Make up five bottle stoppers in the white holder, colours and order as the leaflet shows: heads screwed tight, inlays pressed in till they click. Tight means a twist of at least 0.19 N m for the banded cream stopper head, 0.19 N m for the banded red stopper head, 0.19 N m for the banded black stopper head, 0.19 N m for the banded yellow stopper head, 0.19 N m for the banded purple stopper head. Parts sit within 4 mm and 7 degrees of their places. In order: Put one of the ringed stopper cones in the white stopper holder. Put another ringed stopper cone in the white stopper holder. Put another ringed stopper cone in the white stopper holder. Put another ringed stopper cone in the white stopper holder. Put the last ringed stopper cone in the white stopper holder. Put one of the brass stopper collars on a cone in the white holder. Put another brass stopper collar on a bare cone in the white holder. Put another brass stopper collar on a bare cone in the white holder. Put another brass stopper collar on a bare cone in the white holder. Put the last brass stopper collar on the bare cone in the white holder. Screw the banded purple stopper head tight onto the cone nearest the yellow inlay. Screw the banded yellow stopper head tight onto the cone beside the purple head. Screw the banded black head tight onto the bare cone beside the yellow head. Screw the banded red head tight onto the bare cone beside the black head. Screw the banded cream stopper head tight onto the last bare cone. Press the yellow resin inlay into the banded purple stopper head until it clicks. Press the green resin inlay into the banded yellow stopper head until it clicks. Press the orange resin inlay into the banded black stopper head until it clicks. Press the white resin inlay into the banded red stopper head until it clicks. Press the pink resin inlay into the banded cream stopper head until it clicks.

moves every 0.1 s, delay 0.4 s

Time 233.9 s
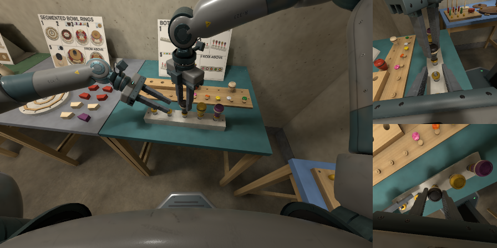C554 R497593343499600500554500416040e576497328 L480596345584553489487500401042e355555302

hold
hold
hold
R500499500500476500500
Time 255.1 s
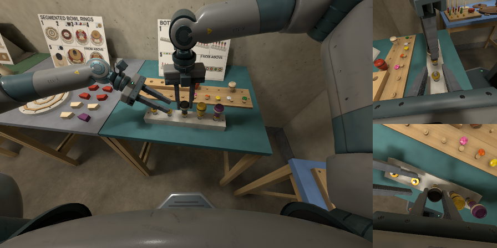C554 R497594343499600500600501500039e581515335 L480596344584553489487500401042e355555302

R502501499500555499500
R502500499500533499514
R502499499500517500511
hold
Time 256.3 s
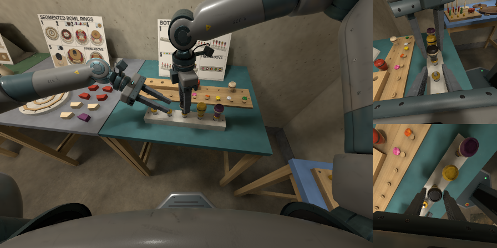C554 R497594343500600500530500405050e578503330 L480596344584553489487500401042e355555302

R501499499500424500500
R501499499500421501500e504525509
R501499499500420500500
R501499499500419500500
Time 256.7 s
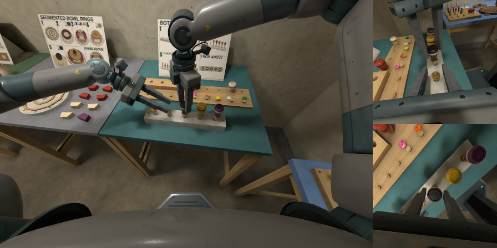C554 R497594343500600500555500416050e578505331 L480596344584553489487500401042e355555302

R501499499500419500500
R501500499500419500500e502522507
R501500499500419500500
R501500499500419500500
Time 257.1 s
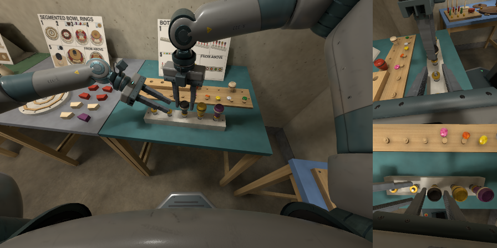C554 R497594343500600500599500484050e580512334 L480596344584553489487500401042e355555302

R501499499500419501500
R501499499500419500500e500519505
R501499499500419500500
R501499499500419500500
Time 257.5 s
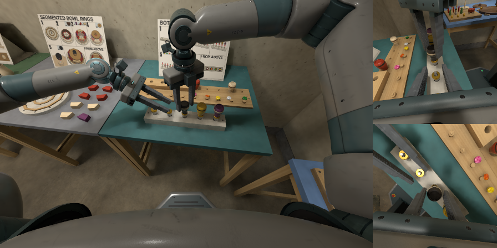C554 R497594342500600500570500572050e581520336 L480596344584553489487500401042e355555302

R501500499500419500500e499517504
R501499499500419500500
R501500499500419500500 L502500499
R501499499500419500500 L508503498
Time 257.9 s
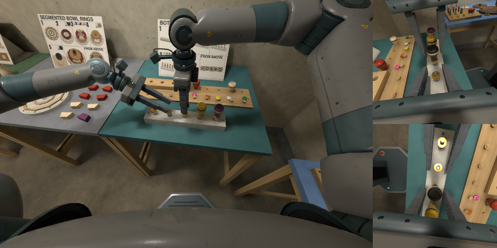C554 R497594342500600500502500600050e581524337 L480596344584553489487500401042e355555302

R501500499500419500500e498515503 L515507498
R501499499500420500500 L523512497
R501499499500420500500 L528516496
R501499499500419500500 L532518495
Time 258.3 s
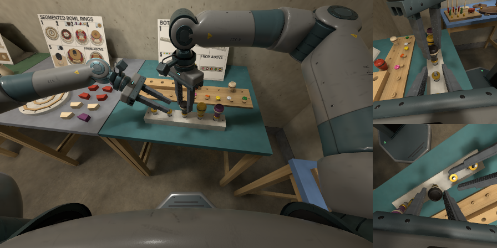C554 R497594342500600500426500567050e582529338 L481596344584553489487500401042e355555302

R501500499500419500500e498512502 L532519495
R501500499500419500500 L530518495e520505520
R501499499500422500500 L525516496
R501499499501439500500 L518510497
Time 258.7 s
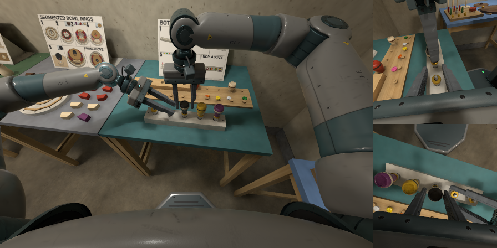C554 R497594342500600500402500478050e581535339 L488600344584553489487500401042e359557307

R500499499501460500460 L510506498500500500460
R501499499501479500460 L505501499501500500460
R501499499500491500460 L501500499500500500460
L501499499500500500490
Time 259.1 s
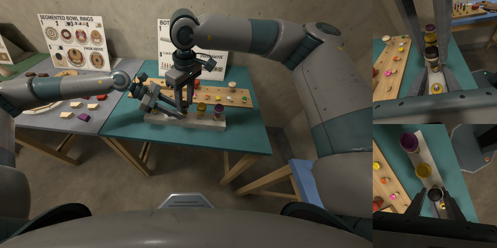C554 R497594342500600500449500414050e581537340 L496606342584553489487500401042e364559312

R501499499500499500500 L501499499500500500490
L501499499500500500490
hold
hold
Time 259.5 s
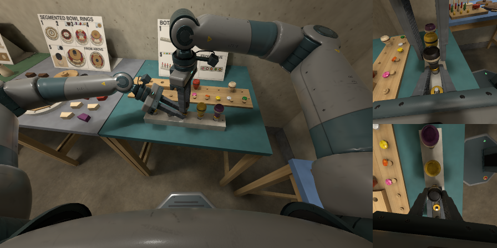C554 R497594342500600500465500406040e581538340 L497606342584553489487500401026e365559313

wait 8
R501501499500523500500 L502501499
R501503499500546500500 L502503499
R501504499500566500500
R501504499500574500500e500493499 L501503499
R501504500500578500500e500492499
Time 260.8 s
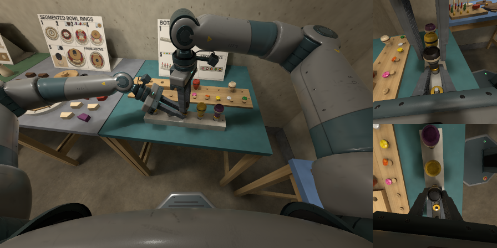C554 R497594342500600500465500406040e581538340 L497606342584553489487500401026e365559313

R501504500500580500500e501488498
R501504500500582500500
R501503500500583500500
R502503500500583500500
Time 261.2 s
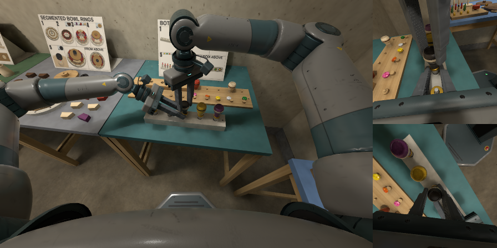C554 R497594343500600500411500455040e581536340 L497606343585552489487500401026e365560313

R502503500500583500500
R502503499500583500500
R502503499500583500500e501487497
R502503499500583500500
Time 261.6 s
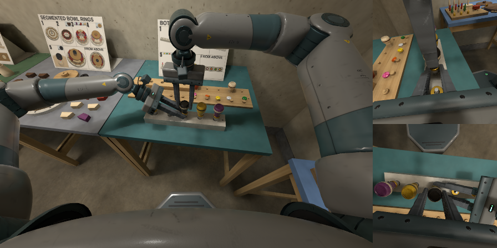C554 R497594343500600500404500528040e581532340 L497606343585552489487500401026e365560313

R502503499500583500500
R502503499500583499500
R502503499500583499500e497485497
R502503499500583499500
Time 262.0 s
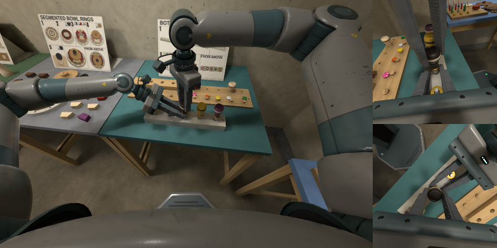C554 R497594343500600500460500591040e581529339 L497606343585552489487500401026e365560313

R501503499500583500500
R502503499500583500500e498482495
R502503499500582500500
R502502499500567500500
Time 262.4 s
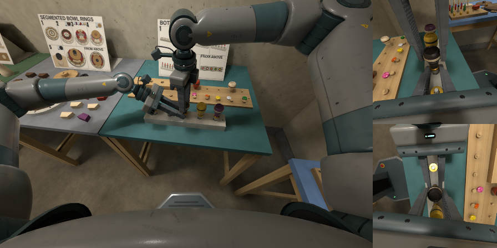C554 R497594343500600500553500585040e581523337 L497606343585552489487500401026e365560313

R501501499500547500500
R501501499500527500500
hold
hold
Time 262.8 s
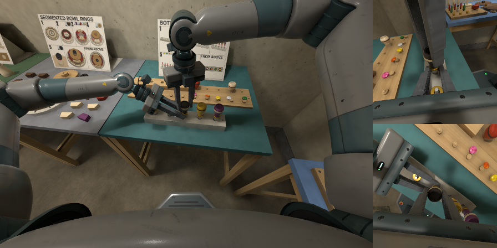C554 R497595343500600500598500518039e581517336 L497606343584552488486500401026e365560313

hold
hold
hold
R501501499500518500500
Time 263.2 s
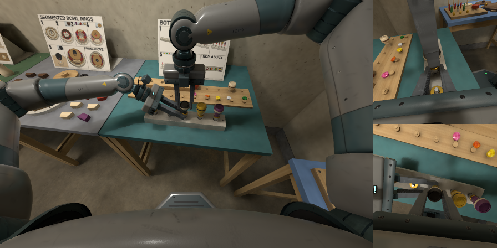C554 R497595343500600500600500496039e581515335 L497607342584553489487500401026e365560313

R501501499500536500500
R501501499500552500500
R501501499500556499500
R501501499500547499500
